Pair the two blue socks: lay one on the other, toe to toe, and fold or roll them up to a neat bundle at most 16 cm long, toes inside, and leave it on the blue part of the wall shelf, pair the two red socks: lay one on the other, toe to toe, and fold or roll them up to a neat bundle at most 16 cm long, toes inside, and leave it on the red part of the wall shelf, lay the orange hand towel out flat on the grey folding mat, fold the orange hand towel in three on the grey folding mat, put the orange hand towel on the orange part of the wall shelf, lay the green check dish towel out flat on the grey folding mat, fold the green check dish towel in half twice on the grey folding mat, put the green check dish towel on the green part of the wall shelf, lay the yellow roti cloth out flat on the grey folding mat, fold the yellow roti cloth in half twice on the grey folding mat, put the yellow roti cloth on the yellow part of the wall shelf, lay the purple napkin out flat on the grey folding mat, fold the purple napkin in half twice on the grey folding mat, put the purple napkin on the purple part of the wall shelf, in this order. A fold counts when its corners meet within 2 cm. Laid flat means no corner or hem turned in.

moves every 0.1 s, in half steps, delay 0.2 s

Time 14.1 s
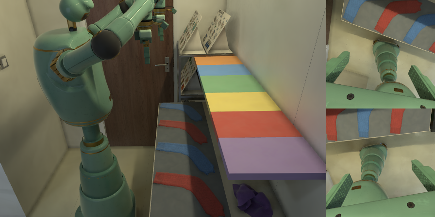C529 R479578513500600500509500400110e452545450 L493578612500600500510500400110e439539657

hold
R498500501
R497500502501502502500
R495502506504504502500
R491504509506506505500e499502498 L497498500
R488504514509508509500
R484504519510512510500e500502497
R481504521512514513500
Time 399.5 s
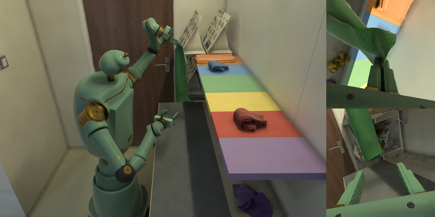C529 R509680571543500590590500457060e453688457 L522593627583555496555417511002e478614680

R510500510500476500500 L483496483507514500500
R510500510500476500500 L483496483507514500500
R510500510500474500500 L482494481506516498500
R510498510499472498500 L480494482506516498500
R510500510497472500500 L479496481509516499500e494492499
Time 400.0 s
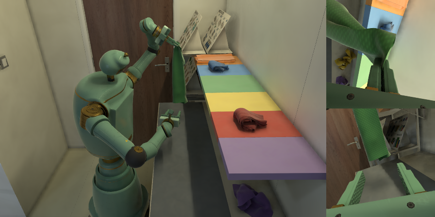C529 R512680574521499598598501479060e469660458 L517592622583555488555416498002e478613679

R509502509498472501500 L480494480509516499500
R509502509500472500500 L480494480506516498500
R509502509500472500500 L480494480506516498500
R509500509500474500500 L482494481507514500500
R507500507500474500500 L482494481507514500500
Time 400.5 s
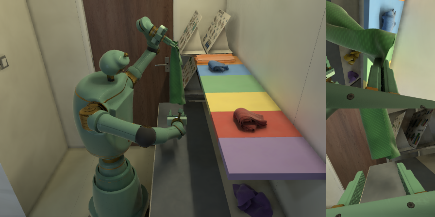C529 R514681576497500600600500503060e478647471 L512591617581554480553416486002e478611678

R507500507500476500500 L483494483506514498500
R507500507500478500500 L484496484506514498500
R507500507500478500500 L484498484506514498500
R507500507500480500500 L486498483506512498500
R505500506500482500500 L490498485506510498500
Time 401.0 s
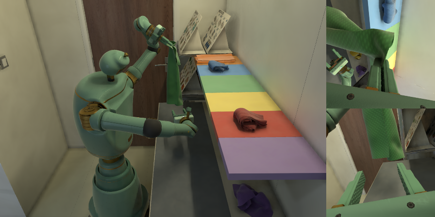C529 R517681578471501596596500529060e483648484 L507590612579555472548417472002e479610676

L493498490
hold
hold
R500498500
hold
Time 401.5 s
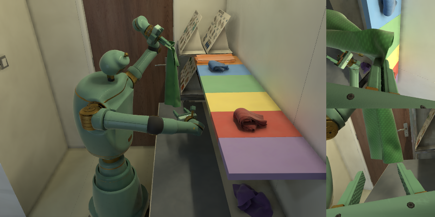C529 R518681578463501593593501537060e484650490 L506590609578555470546417468002e480609675

hold
hold
hold
hold
hold
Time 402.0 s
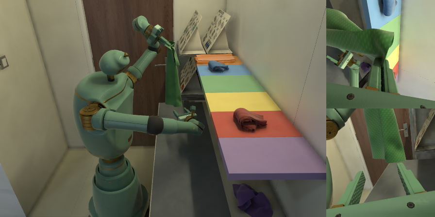C529 R518681578463501593593500537060e484650490 L506590609578555470546417468002e480609675

hold
hold
hold
hold
hold
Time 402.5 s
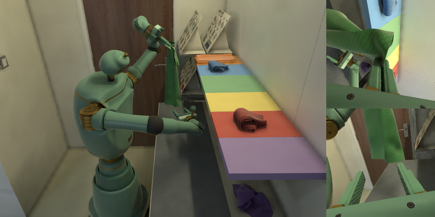C529 R518681578463501593593500537060e484650490 L506590609578555470546417468002e480609675

hold
hold
hold
hold
hold
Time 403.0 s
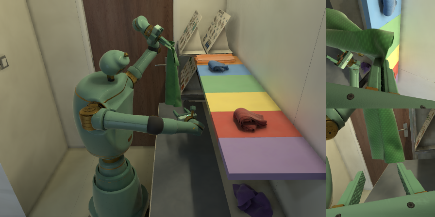C529 R518681578463501593593500537060e484650490 L506590609578555470546417468002e480609675

hold
hold
hold
hold
hold
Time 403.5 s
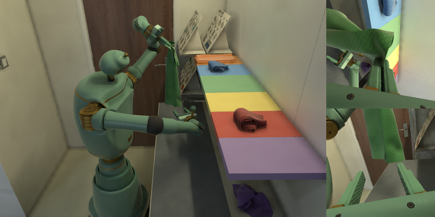C529 R518681578463501593593500537060e484650490 L506590609578555470546417468002e480609675

R495500511
R492500520500498500494
R489498525
R487498527
R485498528
R487500529500500500494
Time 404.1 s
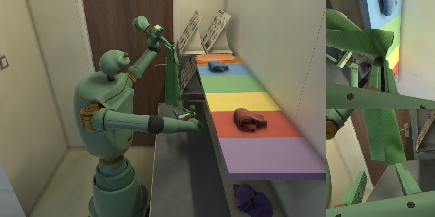C529 R516681583462501593593500538054e485650493 L506590610578555470546417468002e480609675

R486498532
R485496533
R483496532
R483500532
R485500530
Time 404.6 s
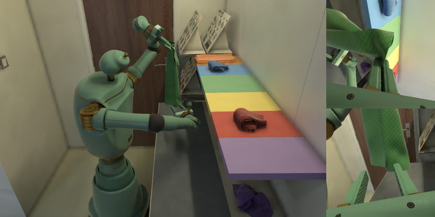C529 R513681592462500593593500538048e485650496 L506590609578555470546417468002e480609675

R486500532500502500503
R488498531
R488498528500500500495
R490498527
R492500523
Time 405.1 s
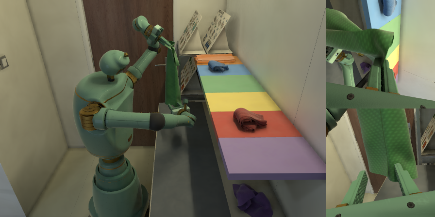C529 R509681600463501593593500537051e486651500 L506590609578555470546417468002e480609675

R497500512
hold
hold
hold
hold
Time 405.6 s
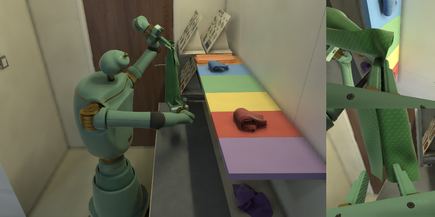C529 R508681604463500593593501537046e486651503 L506590609578555470546417468002e480609675

hold
hold
hold
hold
hold
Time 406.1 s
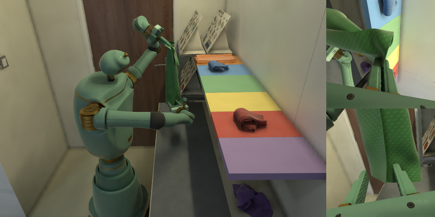C529 R508681604463501593593501537046e486651503 L506590609578555470546417468002e480609675

hold
hold
hold
hold
hold
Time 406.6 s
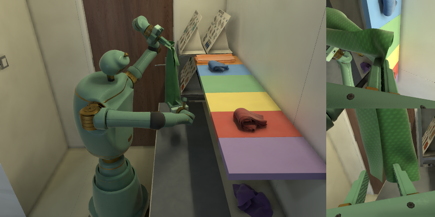C529 R508681604463501593593501537046e486651503 L506590609578555470546417468002e480609675

hold
hold
hold
R497500500500500500494
hold
R500498500500500500494
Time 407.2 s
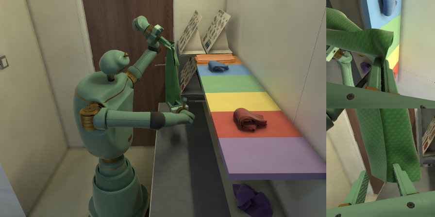C529 R508681604463501593593501537043e486651503 L506590609578555470546417468002e480609675

hold
R498500501500500500494
hold
R497498500500500500494
hold
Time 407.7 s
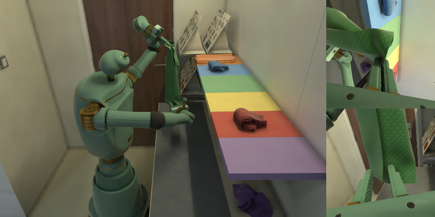C529 R508681604463500593593501537028e486651503 L506590609578555470546417468002e480609675

R500498500500500500494
R500500500
R499500498502500499494
hold
R498500501500500500497
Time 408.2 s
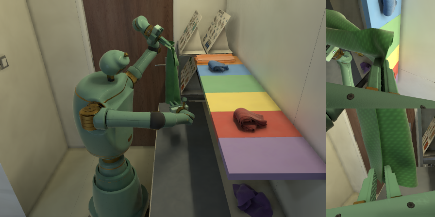C529 R508681604463500593593500537009e486651502 L506590610578555470546417468002e480609675

R498500501
R498498501500500500497
R499498498
hold
hold
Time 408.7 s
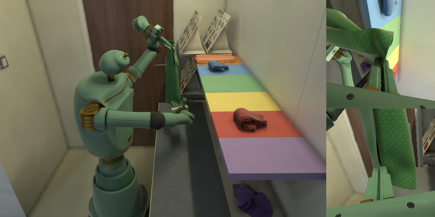C529 R508681604463500593593500537002e486651502 L506590609578555470546417468002e480609675

hold
R498500501500500500504
hold
hold
hold
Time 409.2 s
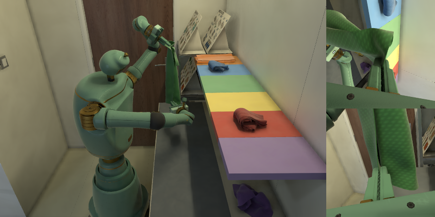C529 R508681604463500593593500537002e486652502 L506590609578555470546417468002e480609675

hold
hold
hold
hold
hold
hold
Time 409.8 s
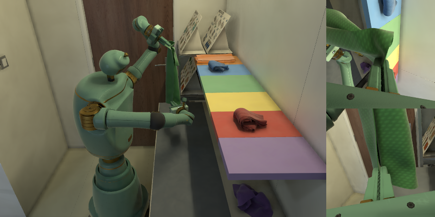C529 R508681604463500593593500537002e486652502 L506590609578555470546417468002e480609675

hold
hold
R498500480500508503500e499488471 L500504500500500503500
R494500460497516507500 L503510500500498507500
R492498451499520508500 L503514498499496508500
R491496450500520507500 L503514498499496508500
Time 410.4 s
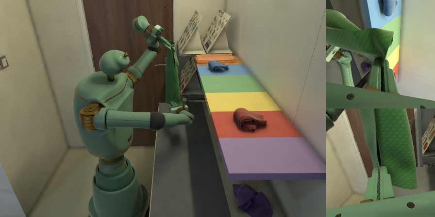C529 R507681600469500595595503531002e485649496 L507591610576557471549419469002e480609676

R492498447500522510500 L504516499499496508500
R492498447500522510500 L504516499499496508500
R489498447496522508500 L504518499499496508500
R489496444491524509500 L504520499497496510500
R489494444491524509500 L503522498498496511500
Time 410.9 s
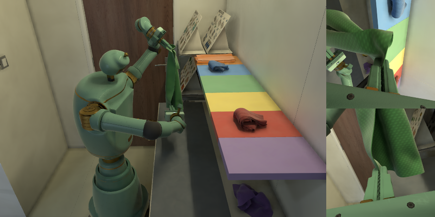C529 R505681587488499599599511512002e479650473 L508595609573562472556422472002e480610676

R488494445490524507500 L502524496498496511500
R489494444487524507500 L502524496498496511500
R490494441485524506500 L503524498498496511500
R490492441484524504500 L504526495498494511500
R488492442482524503500 L504528492498494511500
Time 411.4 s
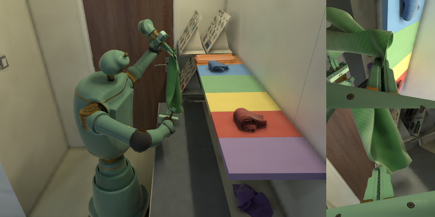C529 R502680571512510599597518487002e467648453 L509602608567569474565428476002e481612677

R490490441478522501500 L504532492498496511500
R491490440476520500500 L504534492497496512500
R492488441473518500500 L504532492497494512500
R492488441472518498500 L505532489498494511500
R491486440472516498500 L502534486498496511500
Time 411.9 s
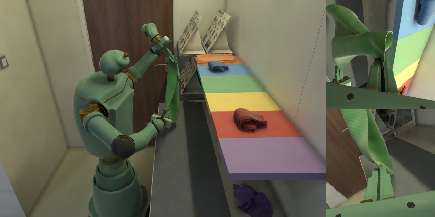C529 R500677554532529590592514463002e452639441 L511611606561576475573435481002e483614676

R490486441470514497500 L501538487497496512500
R490484445468510496500 L501538487497494512500
R492484447468508496500e452394519 L502536486498494511500
R493484446466508497500e450398526 L504534485498496511500
R494484447466508497500 L505532487498496511500
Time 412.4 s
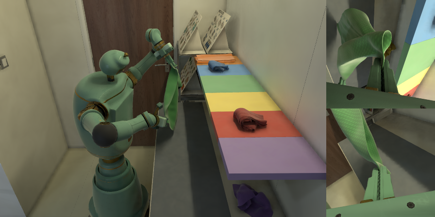C529 R497673538544551574586499449002e437616439 L512621603553581476581443487002e486617675

R497482451466506497500e452412539 L503534488497494512500
R498480452466504497500e455442527 L503538488497494512500
R499480451467502499500 L502538486498496511500
R499478451470502499500e467496495 L500538483497496510500
R497478455471500501500e476508488 L502538482497496510500
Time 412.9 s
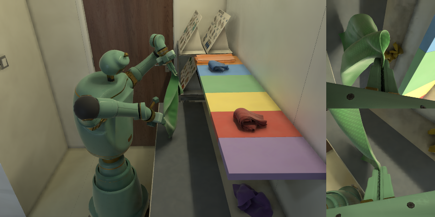C529 R495669524549569553583480448002e424598445 L513632599545586477588453492002e489621674

R497476458471498504500e484506492 L503538480498496511500
R497478458471496504500e489504495 L503538480498496511500
R500478458471496504500e492504496 L500538480497496510500
R501478460475496506500e499504498 L499536478497496510500
R500478463477494509500e503504498 L500534480497496510500
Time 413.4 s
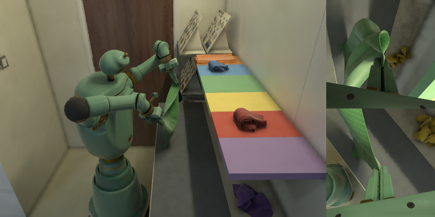C529 R493663510546583531585469458002e419601442 L514644593536590476593462497002e493625671

R500478466479492508500e509502499 L499534481499496508500
R498478470480492510500e510502500 L499536481499496508500
R498480470481492508500e511502502 L499532481497496510500
R499484471483494507500e510504500 L500528483499496508500
R500490483489496505500 L499516488
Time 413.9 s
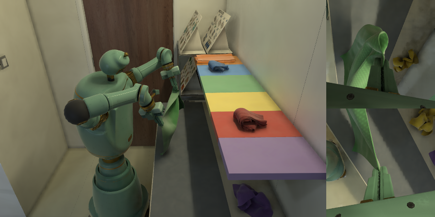C529 R492658502537591518590469469002e421603441 L514653588529593476595470501002e497629668

hold
hold
hold
R500498500
L500500500
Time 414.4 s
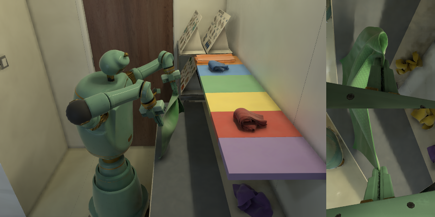C529 R492656499534593513592470474002e422602442 L514656586527593476596472502002e498629667

hold
hold
hold
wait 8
B498501502
B490503509
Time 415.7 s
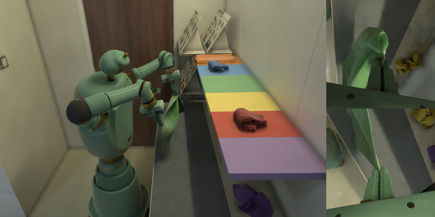C529 R493656499534593513592470474002e422602442 L514656585527593476596472502002e498629667

B477507521
B464511532
B455514540
B451515545
B452515544
